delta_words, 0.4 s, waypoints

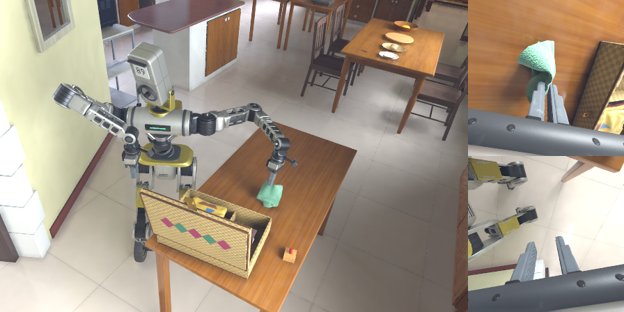R -369 1087 1272, 0 100 0, -1 0 -100, 32. L 276 1160 1346, -15 95 -27, -46 -31 -83, 6. Base. Camera 1287, 5 60 80, 100 -8 0

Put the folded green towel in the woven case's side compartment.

L right 46 down 62 away 85 tipaway 1 close 1 B500500500
